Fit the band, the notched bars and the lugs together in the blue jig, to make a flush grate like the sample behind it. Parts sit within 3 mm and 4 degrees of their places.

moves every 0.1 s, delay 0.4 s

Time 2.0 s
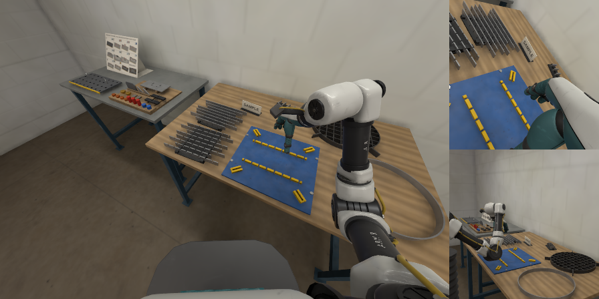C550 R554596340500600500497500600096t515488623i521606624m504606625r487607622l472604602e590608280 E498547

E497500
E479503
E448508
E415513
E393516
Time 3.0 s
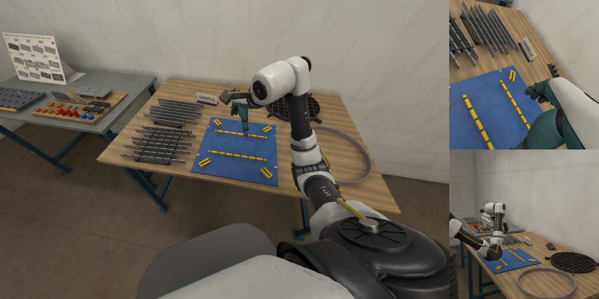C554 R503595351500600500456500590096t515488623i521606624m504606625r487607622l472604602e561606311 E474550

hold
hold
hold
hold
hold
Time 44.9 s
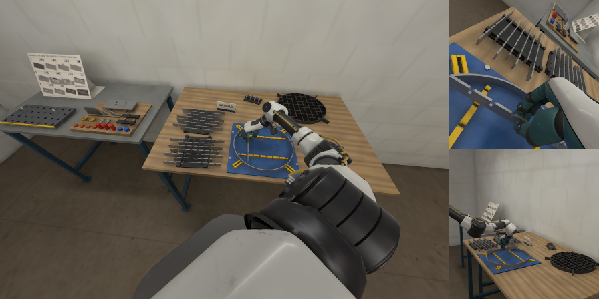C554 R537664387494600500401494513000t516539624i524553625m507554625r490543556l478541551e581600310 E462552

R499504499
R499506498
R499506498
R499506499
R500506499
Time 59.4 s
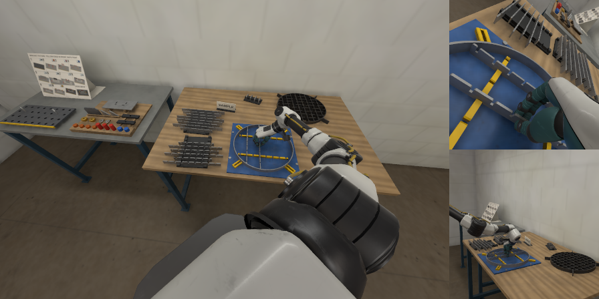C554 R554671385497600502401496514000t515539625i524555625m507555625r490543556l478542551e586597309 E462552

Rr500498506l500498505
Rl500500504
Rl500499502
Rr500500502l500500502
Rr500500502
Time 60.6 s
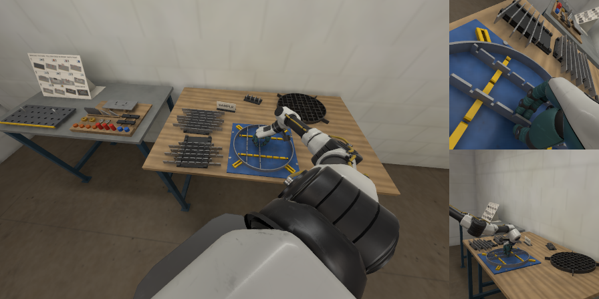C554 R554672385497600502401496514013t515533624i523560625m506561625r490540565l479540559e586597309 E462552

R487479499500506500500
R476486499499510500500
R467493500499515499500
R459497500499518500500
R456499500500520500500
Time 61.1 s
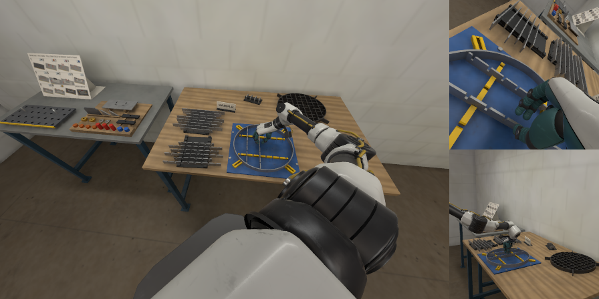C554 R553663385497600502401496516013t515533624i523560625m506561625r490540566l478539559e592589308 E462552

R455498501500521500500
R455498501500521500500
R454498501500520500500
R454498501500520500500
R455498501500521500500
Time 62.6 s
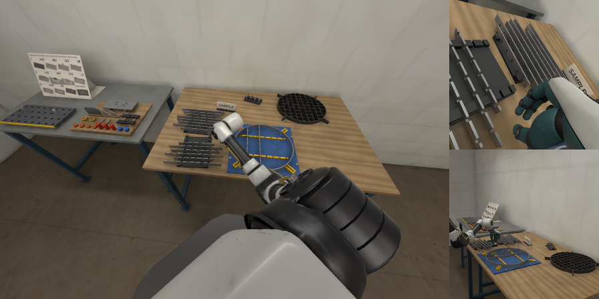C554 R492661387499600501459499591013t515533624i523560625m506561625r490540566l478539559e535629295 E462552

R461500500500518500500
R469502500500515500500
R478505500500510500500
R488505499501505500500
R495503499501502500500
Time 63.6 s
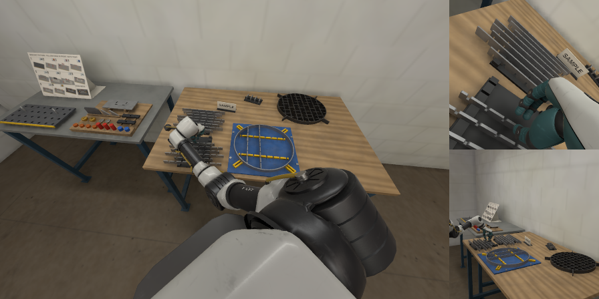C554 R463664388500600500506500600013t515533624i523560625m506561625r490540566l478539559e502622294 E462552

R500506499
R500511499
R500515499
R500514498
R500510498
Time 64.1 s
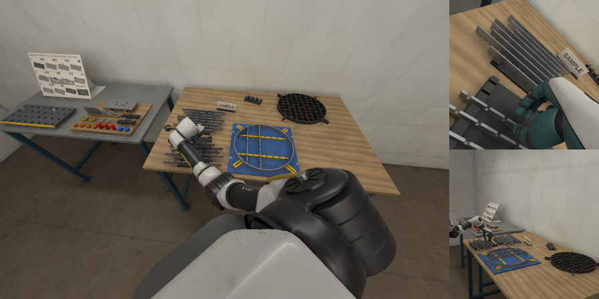C554 R463666388500600500506500600013t515533624i523560625m506561625r490540566l478539559e503622294 E462552

R500504499
hold
hold
Rt500504500i500495500m500495500
hold
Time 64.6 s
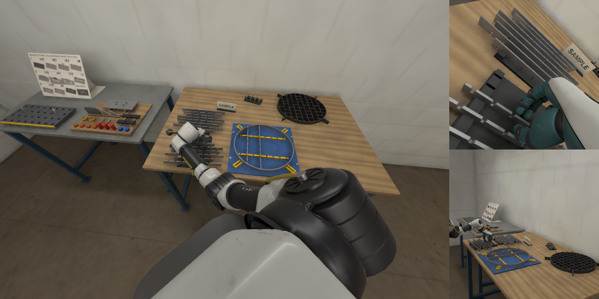C554 R463671388500600500506500600012t515533624i523560625m506561625r490540566l478539559e503622294 E462552

Ri500495500m500495500
Rt500503500i500494500m500495500
Rt500503500i500495500m500495500
Rt500501500i500498499m500498500
Rt501505498i499497498m500499498r500500499
R500499498t501511496i499495497m500496497r500500497l501500498
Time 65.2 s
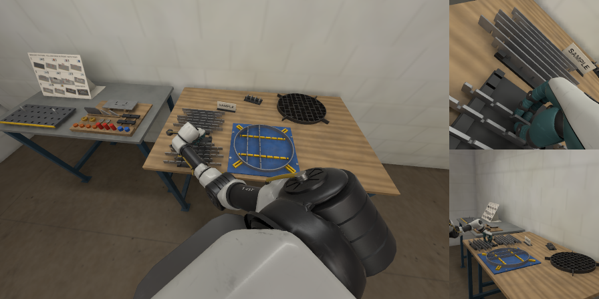C554 R463671388500600500506500600003t515537624i524555626m506555625r490540566l478539559e503622294 E462552

Rt502514495i498493498m499494497
Ri498493497r500500497l501500497
Rr500500497
Rm500494497l501500498
Rr500500497l500500498
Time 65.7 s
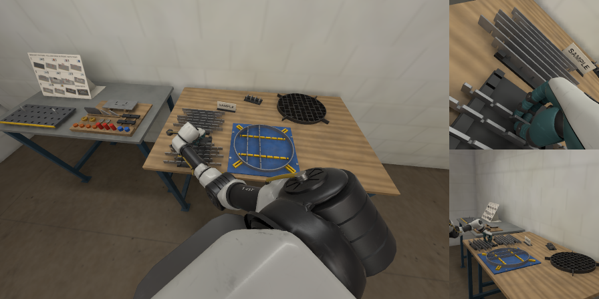C554 R463671388500600500506500600000t515538624i524553625m507554625r490540564l479540558e503622294 E462552

hold
R500495498t501512496r500501497l500500498
R500489498
R500481499r500501498l500501498
R500473499
R503470499500498500500
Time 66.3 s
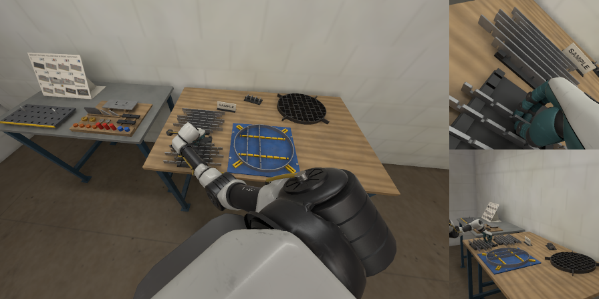C554 R463671388500600500506500600000t515539624i523553625m506553625r490540559l479540554e503622294 E462552

R508472498500494500500i499493498r500501499l500501499
R517480499500489500500
R525489499501484500500
R530495500501481500500r499501499
R532497499501480501500
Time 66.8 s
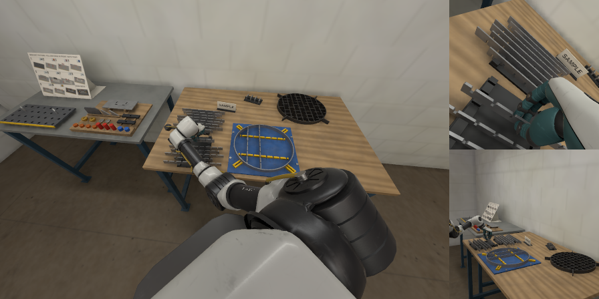C554 R464660388500600500502500600000t515539624i524553625m506553625r490541557l478541552e504622294 E462552

R533497499501479501500
R533498498501478501500
R533498499500478501500
R532498499500479501500
R533497499501479501500
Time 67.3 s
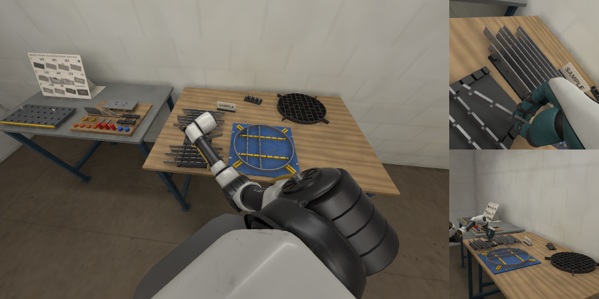C554 R479658388499600501471498596000t515539624i524553625m506553625r490543556l478542551e522628294 E462552

R533497499501479501500
R533497499501479501500
R533498499500479501500
R533498499500479500500
R534498499500479500500
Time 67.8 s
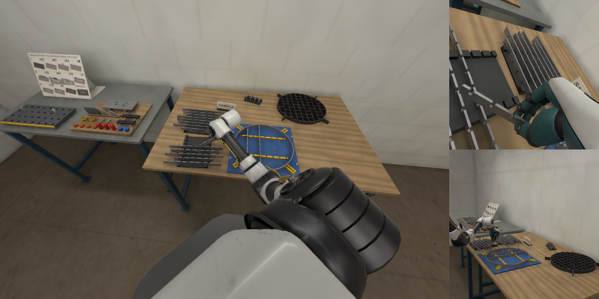C554 R496658388497600502435497576000t515538624i524552625m506553625r490543556l478542551e548626299 E462552

R533498499501479501500
R533499499501479501500
R533498500500479501500
R533498500500479501500
R529497500500481501500
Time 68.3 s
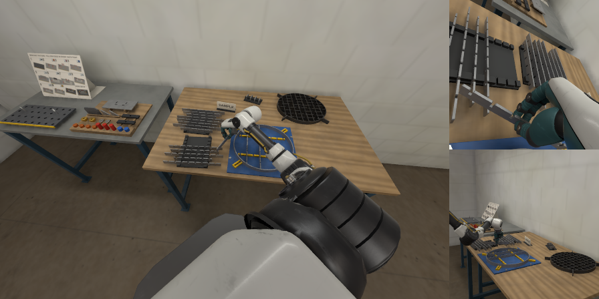C554 R511658388496600502414496551000t515538624i524552625m506553625r490543556l478542551e570614305 E462552

R523497499500484501500t502513495
R515500498500489501500
R508504498500494500500
R503508498
R500510499
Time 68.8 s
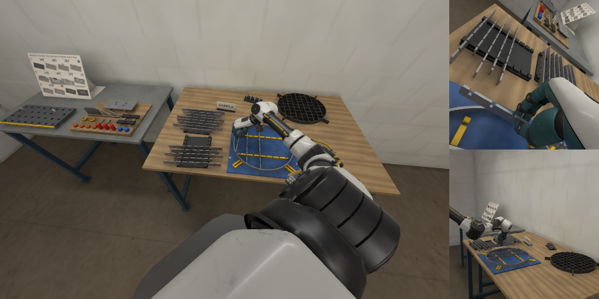C554 R526658388494600501402494518000t515539624i524552625m506553625r490543556l478542551e578603310 E462552

R499508499
hold
R500499499
hold
hold
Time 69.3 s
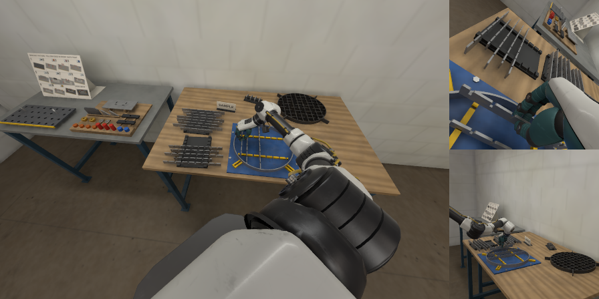C554 R528663388494600500401494515000t515539624i524553625m506553625r490543556l478542551e576605311 E462552

hold
R499499499
R498500499
R498501498
R498501498
R499503498
R499503499
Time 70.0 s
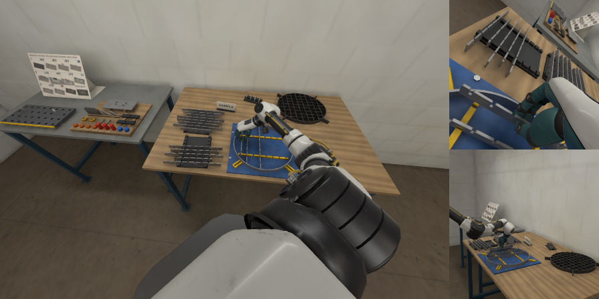C554 R528663388494600500401494515000t515539624i524553625m506553625r490543556l478542551e575605311 E462552

R499505499
R499505499
R500506498
R500506499
R499506499
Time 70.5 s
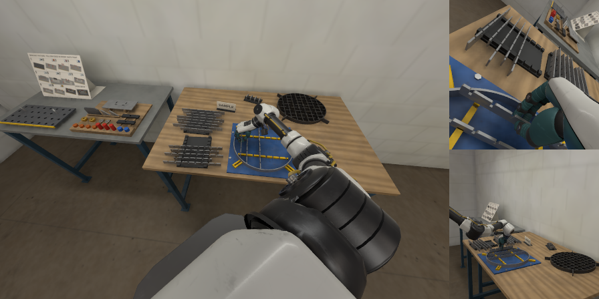C554 R527666388494600500401494515000t515539624i524553625m506553625r490543556l478542551e574606310 E462552

R499505499
R500504499
R500502499
R499501498
R499499498
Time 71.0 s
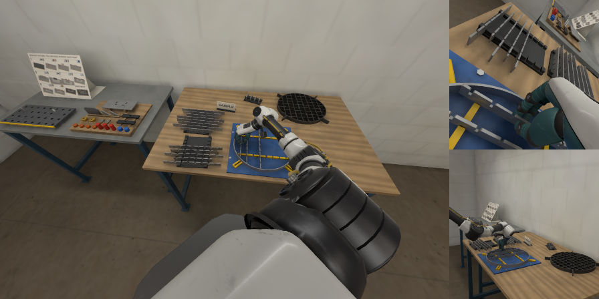C554 R527670388494600500401494515000t515539624i524553625m506553625r490543556l478542551e571608310 E462552

hold
hold
Rt501506498i499496499m500497499
Rt500499500i500499500m500499500
Rt500498500i500502500m500502500
Rt500496500i501506501m500504500
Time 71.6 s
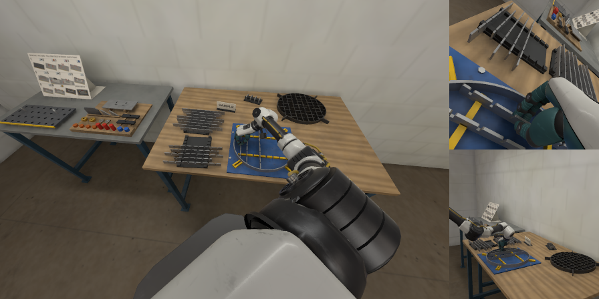C554 R527671388494600500401494515000t515538624i524553626m506553625r490543556l478542551e571609310 E462552

Ri501506501m500505500
Ri500505500m500504500r500499501l500499501
Ri499503499m500503500r501497503l500499504
Rr500498506l500499503
Rl501499505
Rr500500503l501499504
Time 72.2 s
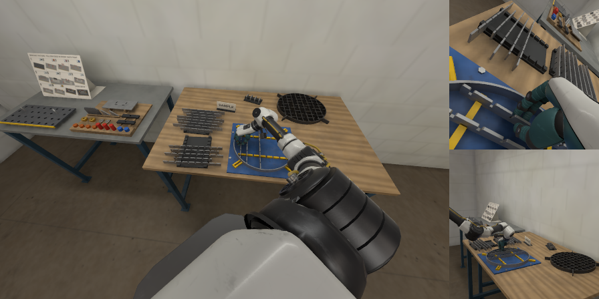C554 R528671388494600500401494515009t515534624i525558627m507558625r490543556l478541551e571608310 E462552

Rr500500502l501499504
Rr500500502
Rr500500502
Rr500500502
R499493499r500500502
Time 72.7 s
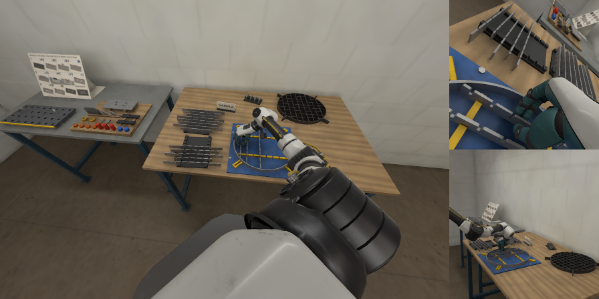C554 R528671388494600500401494515012t515534624i524561626m507560625r490540562l478539558e571609310 E462552

R499487499
R500480499
R498477498500501500500
R493478498500504500500
R487483497500508500500
R480490497499513499500
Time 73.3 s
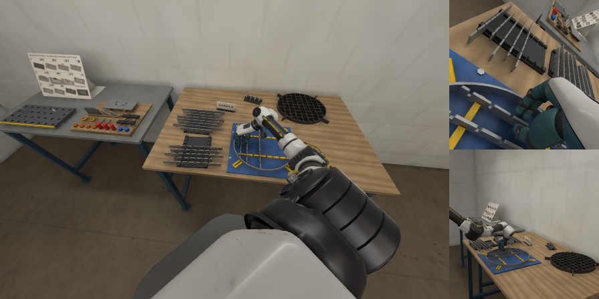C554 R527668388494600500401494515012t515534624i524561626m507560625r490540566l479539559e573607310 E462552

R474496496499517499500
R469498496499519500500
R468498496500520500500
R468498496500520499500
R468498495500520499500
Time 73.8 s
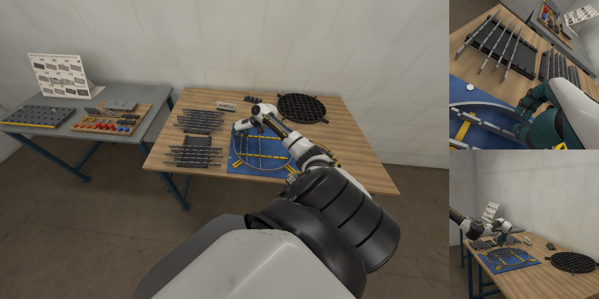C554 R520661387495600500405495531012t515534624i524561626m507560625r490540566l479539559e575608308 E462552

R467498496500520499500
R468498496500520499500
R468498496500521499500
R468498496500521499500
R468499495500520499500
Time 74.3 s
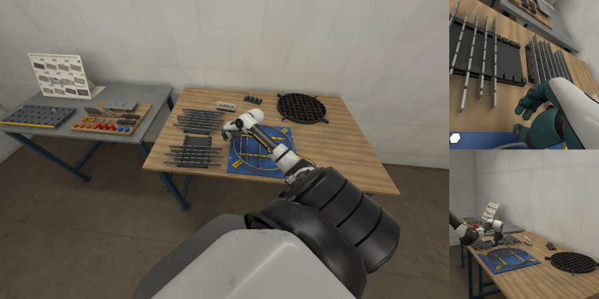C554 R505661385496600501421496561012t515534624i524561626m507560625r490540566l479539559e564620301 E462552

R468499496500520499500
R468499496499520499500
R468499496499520499500
R468498496500520499500
R469498496500520499500
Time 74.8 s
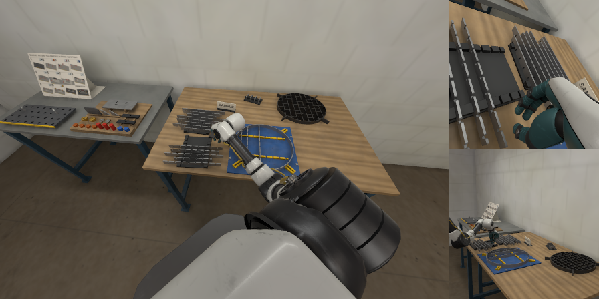C554 R489661384497600501447497585012t515534624i524561626m507560625r490540566l479539559e540630294 E462552

R469498496500520499500
R469499495500520499500
R470500495500519499500
R474501496500517499500
R481504497500512499500
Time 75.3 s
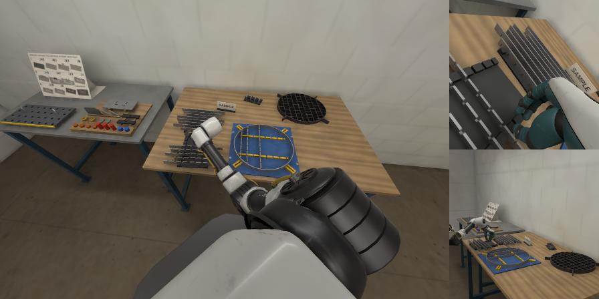C554 R476661383498600500476499597012t515534624i524561626m507560625r490540566l479539559e517629289 E462552

R488506497500507499500
R495504498500503500500
hold
hold
hold
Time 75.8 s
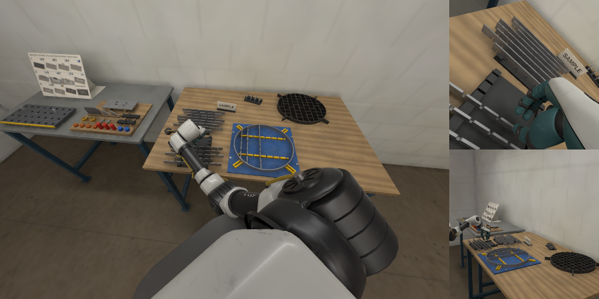C554 R464663381500600500504500600012t515534624i524561626m507560625r490540566l479539559e503625288 E462552

hold
R500499499
hold
hold
hold
R500502499500501500500
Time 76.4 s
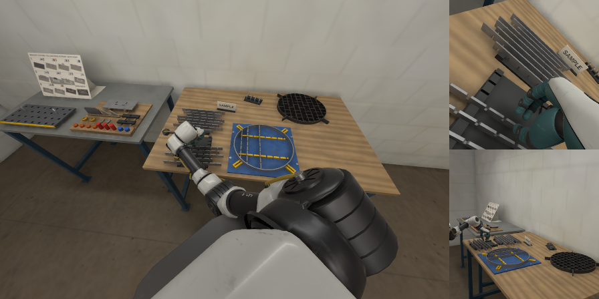C554 R463664381500600500505500600012t515534624i524561626m507560625r490540566l479539559e503625288 E462552

R500507499
R500512499
R500514498
R500513498
R500510499
R500505499
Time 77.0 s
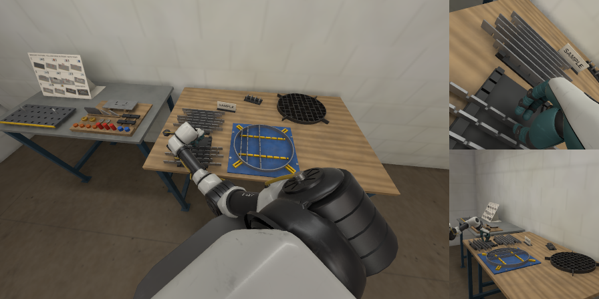C554 R463667381500600500506500600012t515534624i524561626m507560625r490540566l479539559e503625288 E462552

hold
hold
Rt500503501i500494500m500495500
hold
Rt500504501i499493500m500495500
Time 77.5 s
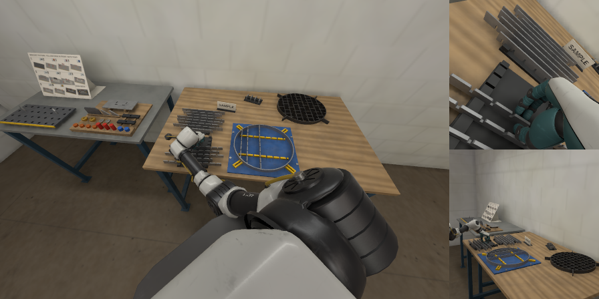C554 R463672381500600500506500600012t515534624i524561626m507560625r490540566l479539559e504625288 E462552

Rt500506500i499494500m500494500
Rt500506500
Rt500505498i499497498m500498499
Rt501510496i499495497m499497497r500501498l500500499
Rt502516493i498493496m499494495r500500497l501500497
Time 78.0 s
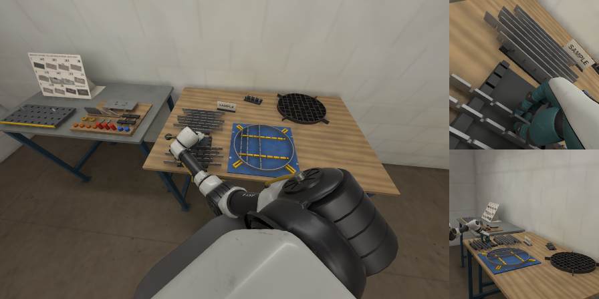C554 R463672381500600500506500600001t515538625i524554627m507554626r490540566l479539559e504625288 E462552

Rr500500497
Ri498493496m499495497r500500497l501501497
Rr500500497
Rt501513495r500500497l500500498
R499496499m500494497r500500497l500500498
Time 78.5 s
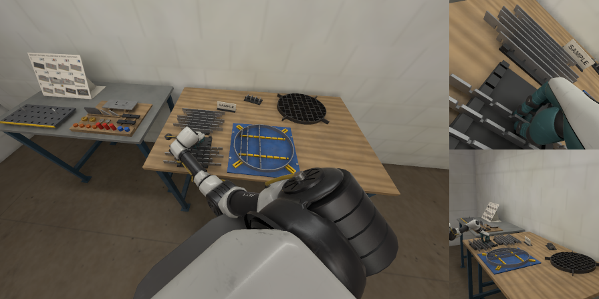C554 R463672381500600500506500600000t515539624i524553626m506554625r490540563l479539557e504625288 E462552

hold
Rr500501498l500501498
R500497499
hold
Rr500501498l500501499
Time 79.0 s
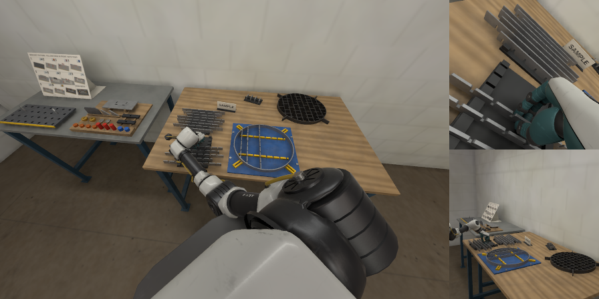C554 R463672381500600500506500600000t515539624i523553626m506554625r490540558l479540553e504625288 E462552

R500494499
R500488499
R500481499r499502499
R500473499
R504471499500497500500
R511472499500494500500
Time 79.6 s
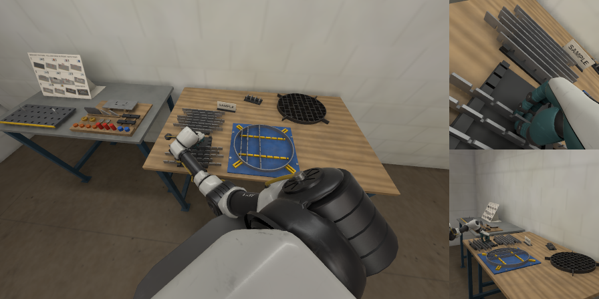C554 R463670381500600500506500600000t515539624i523553626m506554625r490542556l478541551e503625288 E462552

R522481499500489500500
R532488501501485500500
R539495501501481500500
R541497501501479501500
R542498501501478501500
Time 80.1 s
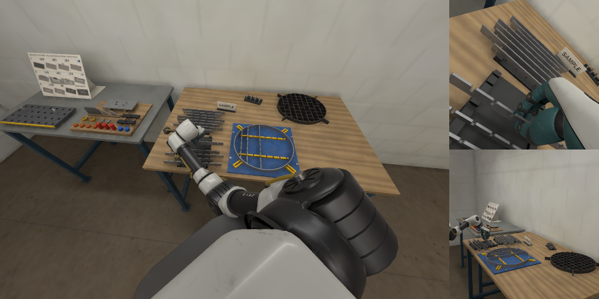C554 R466659381499600500501500600000t515539624i523553626m506554625r490543556l478542551e507626288 E462552

R542497501501479501500
R542497501500479501500
R541497501500479501500
R542498501501479501500
R542498501501479501500
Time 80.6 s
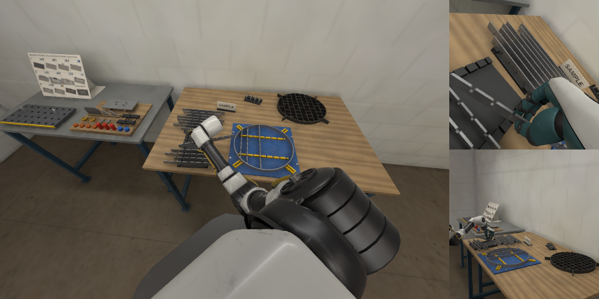C554 R485658382498600501467498594000t515539624i523553625m506554625r490543556l478542551e533631291 E462552

R542498501501479501500
R542498502500478501500
R543498502500479501500
R543497502500479501500
R543498502501479500500
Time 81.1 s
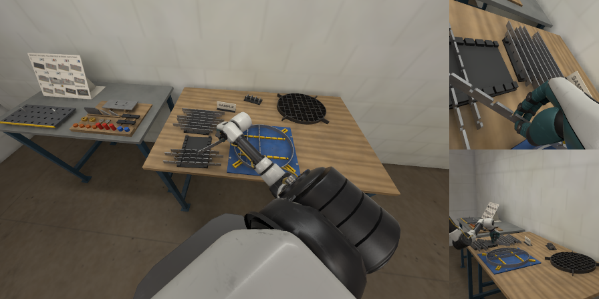C554 R507658383497600502433496574000t515539624i523553625m506554625r490543556l478542551e567621297 E462552

R543498502501479500500
R542498502500480501500
R541497503500480501500
R536497502500481501500
R529497501501484501500
